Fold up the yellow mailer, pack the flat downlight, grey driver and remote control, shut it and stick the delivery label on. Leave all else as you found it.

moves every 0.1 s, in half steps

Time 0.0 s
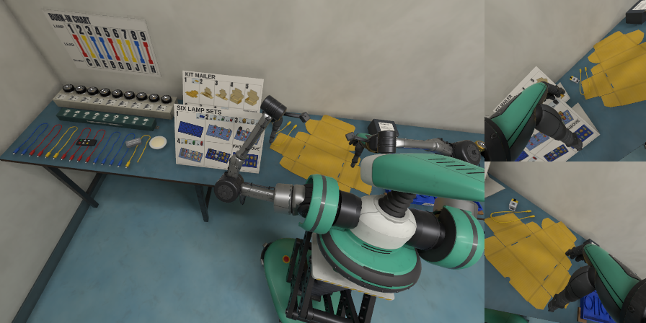C554 R620677391500600500525500597096t515488623i521606624m504606625r487607622l472604602e696650372 L537662407500600500475500403096t515512623i521394624m504394625r487393622l472396602e495683353

hold
E491499
E470498
E450497
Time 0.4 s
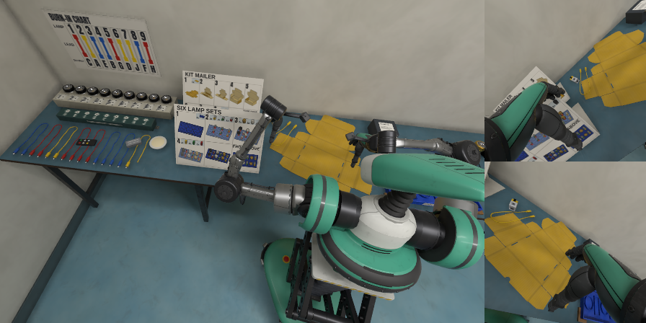C554 R620677391500600500525500597096t515488623i521606624m504606625r487607622l472604602e696650372 L537662407500600500475500403096t515512623i521394624m504394625r487393622l472396602e495683353

E444497
E458497
hold
hold
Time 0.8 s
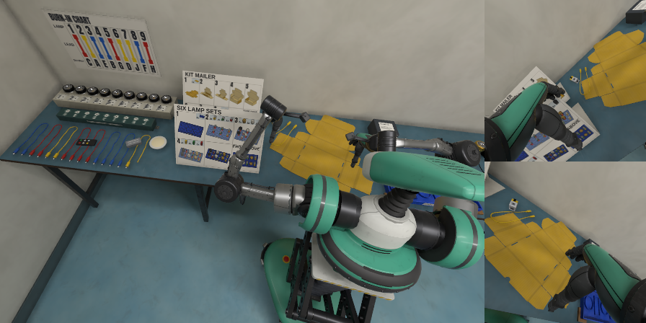C554 R620677391500600500525500597096t515488623i521606624m504606625r487607622l472604602e696650372 L537662407500600500475500403096t515512623i521394624m504394625r487393622l472396602e495683353

hold
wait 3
E503500
E519496
E547489
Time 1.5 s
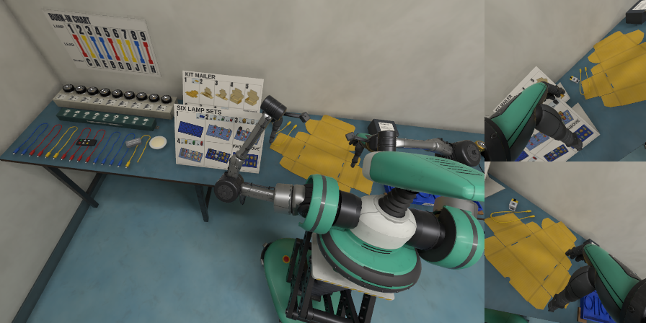C554 R620677391500600500525500597096t515488623i521606624m504606625r487607622l472604602e696650372 L537662407500600500475500403096t515512623i521394624m504394625r487393622l472396602e495683353

E575483
E587480
E575483
hold
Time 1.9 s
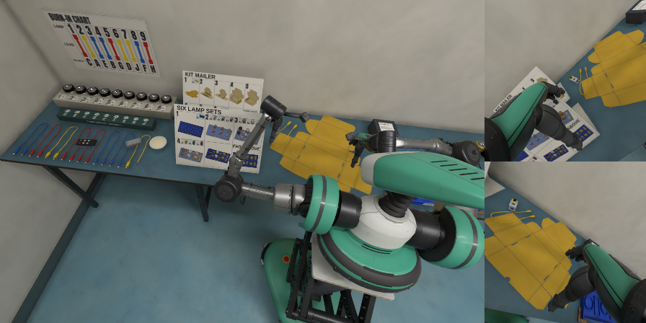C554 R620677391500600500525500597096t515488623i521606624m504606625r487607622l472604602e696650372 L537662407500600500475500403096t515512623i521394624m504394625r487393622l472396602e495683353

hold
hold
hold
hold
hold
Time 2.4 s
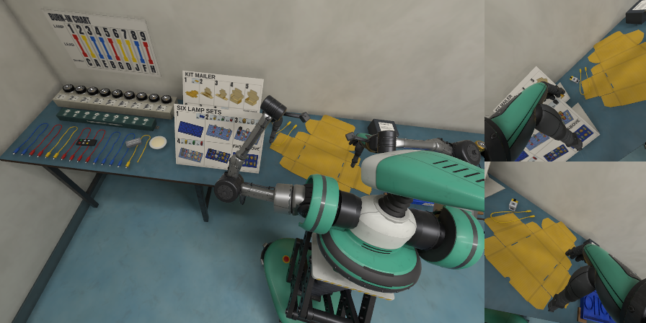C554 R620677391500600500525500597096t515488623i521606624m504606625r487607622l472604602e696650372 L537662407500600500475500403096t515512623i521394624m504394625r487393622l472396602e495683353

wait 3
Re503496497 Le499500496
R500502500e504492495 L500502500e501498492
Re504488493 Le501496490
Re504488493 Le502496488
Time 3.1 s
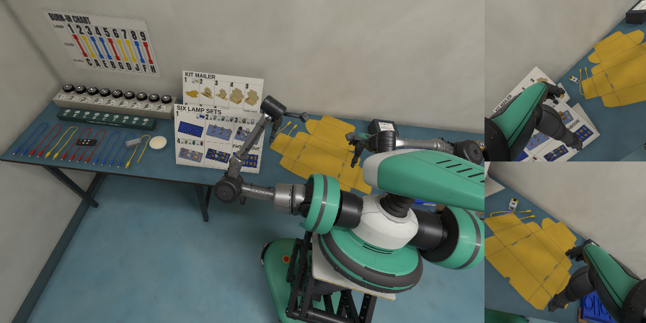C554 R620678391500600500525500597096t515488623i521606624m504606625r487607622l472604602e697649371 L537662407500600500475500403096t515512623i521394624m504394625r487393622l472396602e495683351

Re505486491 Le503496486
Re506482489 Le501494484
Re506480489 Le502494482
Re506478487 Le503492480
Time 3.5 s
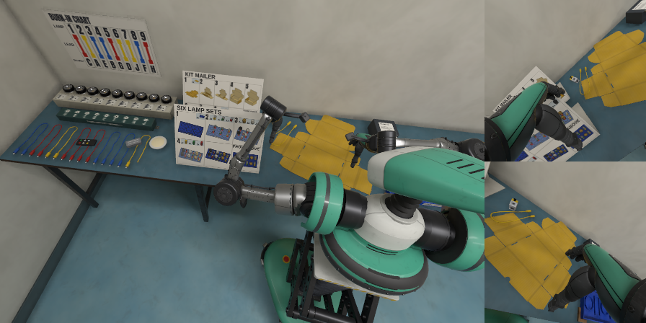C554 R620678391500600500525500597096t515488623i521606624m504606625r487607622l472604602e698645369 L537663407500600500475500403096t515512623i521394624m504394625r487393622l472396602e495681348

R500500500e506474487 L500500500e505490479
Re507474485 Le506490477
Re505472485 Le506490475
Re505470485 Le507488473
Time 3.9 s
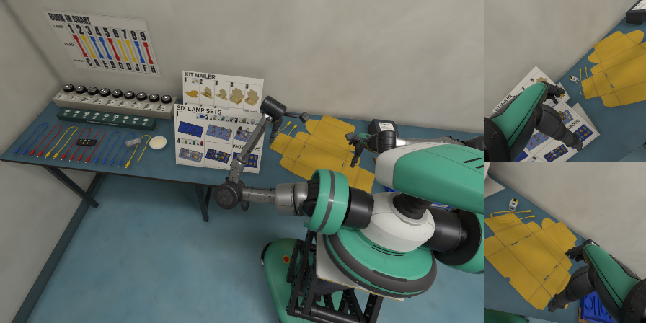C554 R620678391500600500525500597096t515488623i521606624m504606625r487607622l472604602e699639366 L537663407500600500475500403096t515512623i521394624m504394625r487393622l472396602e496679343

Re504472487 Le507486473
Re502474488 Le507486473
Re502472488 Le509486473
Re502470488 Le510484472
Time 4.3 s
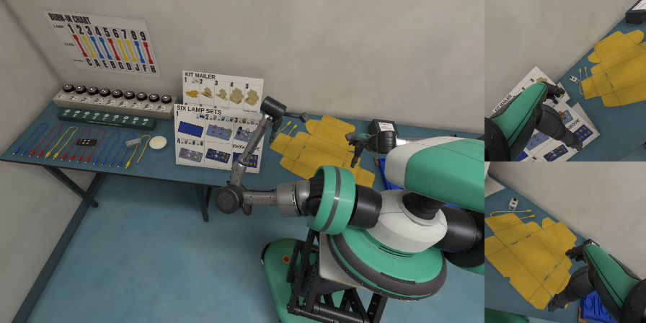C554 R620678391500600500525500597096t515488623i521606624m504606625r487607622l472604602e699633363 L537663407500600500475500403096t515512623i521394624m504394625r487393622l472396602e498676337

Re502470488 Le510482472
Re501472490 Le510482472
Re499472489 Le510482472
Re499472491 Le510480472
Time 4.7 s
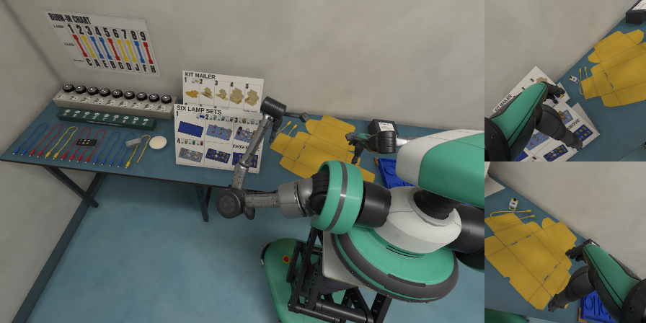C554 R620678391500600500525500597096t515488623i521606624m504606625r487607622l472604602e699627361 L537663407500600500475500403096t515512623i521394624m504394625r487393622l472396602e500672331

Re499472491 Le510478472
Re499472491 Le510478472
R501498498e498472493 L501498498e510476472
Re498474493 Le510476472
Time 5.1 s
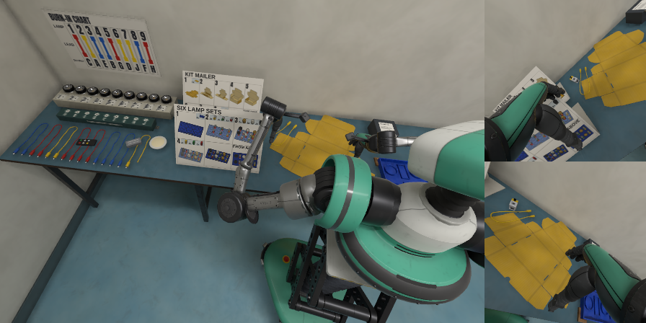C554 R620678391500600500525500597096t515488623i521606624m504606625r487607622l472604602e699621359 L537663407500600500475500403096t515512623i521394624m504394625r487393622l472396602e502667326

Re496474492 Le509474473
Re496474494 Le509474473
Re497478495 Le508478477
R500498500e497484497 Le508482484
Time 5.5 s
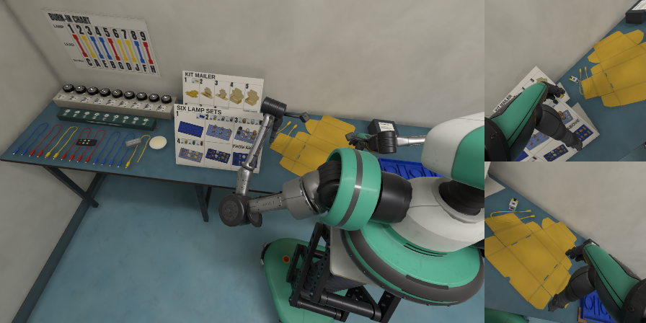C554 R620678391500600500525500597096t515488623i521606624m504606625r487607622l472604602e698616358 L537662407500600500475500403096t515512623i521394624m504394625r487393622l472396602e503662320

Re499490497 L500498500e506486489
hold
Re498492499 Le503492492
R500498500
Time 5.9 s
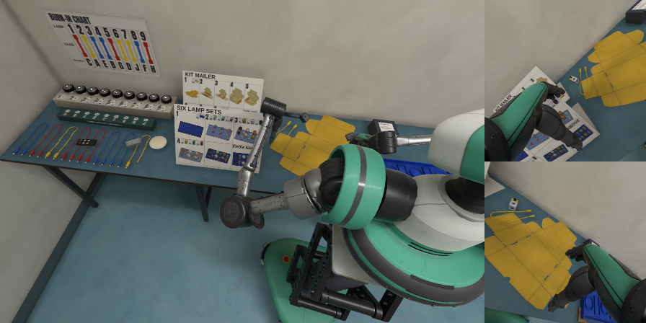C554 R620678391500600500525500597096t515488623i521606624m504606625r487607622l472604602e698614358 L537663407500600500475500403096t515512623i521394624m504394625r487393622l472396602e504660318

hold
hold
hold
hold
hold
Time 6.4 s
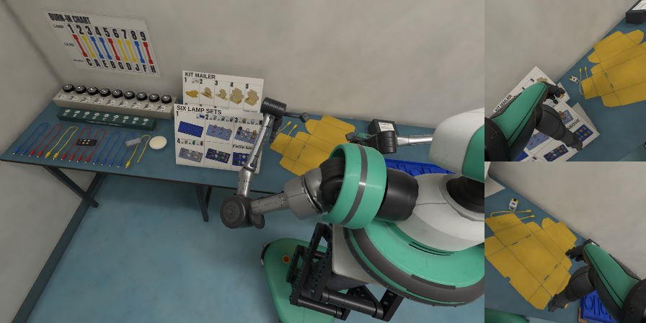C554 R620678391500600500525500597096t515488623i521606624m504606625r487607622l472604602e698613358 L537663407500600500475500403096t515512623i521394624m504394625r487393622l472396602e504659318

E497500
E482501
E456503
E424505
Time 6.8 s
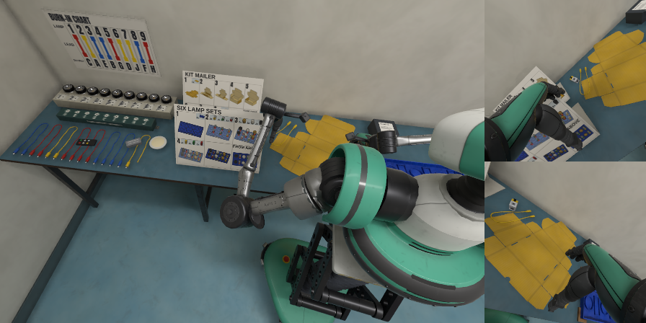C554 R620677391500600500525500597096t515488623i521606624m504606625r487607622l472604602e698613358 L537662407500600500475500403096t515512623i521394624m504394625r487393622l472396602e504659318

E393507
E367509
E349510
E341511
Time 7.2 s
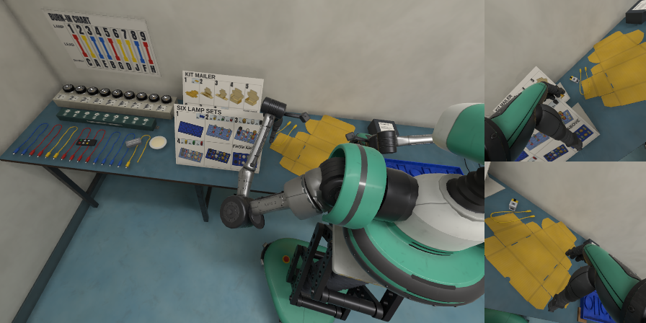C554 R620677391500600500525500597096t515488623i521606624m504606625r487607622l472604602e698613358 L537662407500600500475500403096t515512623i521394624m504394625r487393622l472396602e504659318

E342510
E353510
E372508
E399507
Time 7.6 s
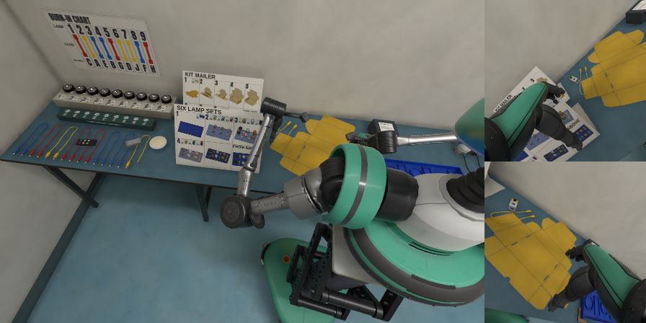C554 R620677391500600500525500597096t515488623i521606624m504606625r487607622l472604602e698613358 L537662407500600500475500403096t515512623i521394624m504394625r487393622l472396602e504659318

E432505
hold
hold
hold
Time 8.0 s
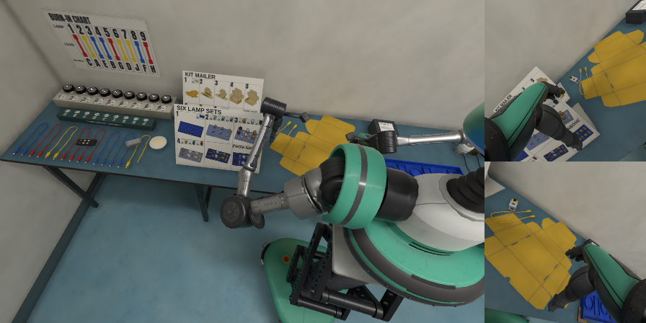C554 R620677391500600500525500597096t515488623i521606624m504606625r487607622l472604602e698613358 L537662407500600500475500403096t515512623i521394624m504394625r487393622l472396602e504659318

hold
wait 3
B497501501
B486503506
B472505512
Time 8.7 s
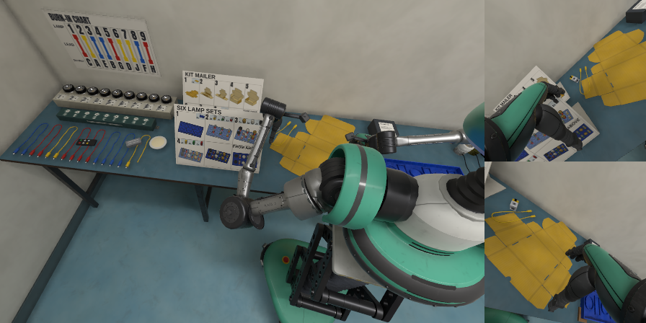C554 R620678391500600500525500597096t515488623i521606624m504606625r487607622l472604602e696613356 L537663406500600500475500403096t515512623i521394624m504394625r487393622l472396602e503659315

B459507517
B449509521
B443511524
B443511525
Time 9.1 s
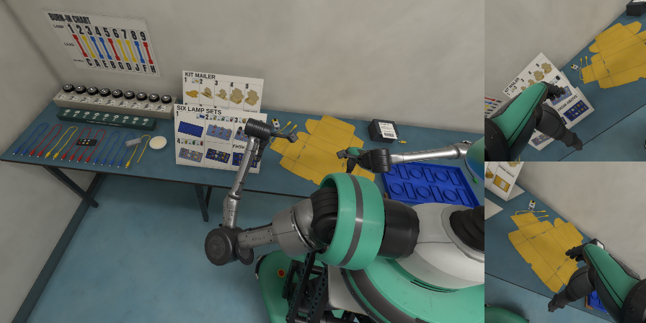C554 R605677370500600500518500598096t515488623i521606624m504606625r487607622l472604602e684613342 L521662380500600500481500402096t515512623i521394624m504394625r487393622l472396602e494659290

B447510523
B455508519
B467506514
B481503508
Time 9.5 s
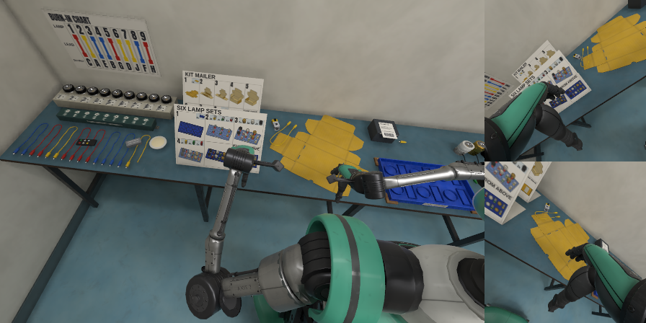C554 R592677351500600500513500599096t515488623i521606624m504606625r487607622l472604602e674613329 L508662357500600501487501401096t515512623i521394624m504394625r487393622l472396602e487660265

hold
hold
hold
hold
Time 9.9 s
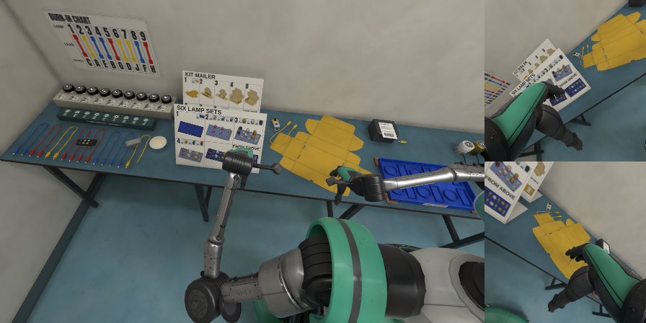C554 R592677351500600500512500599096t515488623i521606624m504606625r487607622l472604602e673613327 L508662356500600500487500401096t515512623i521394624m504394625r487393622l472396602e486659263

hold
hold
hold
hold
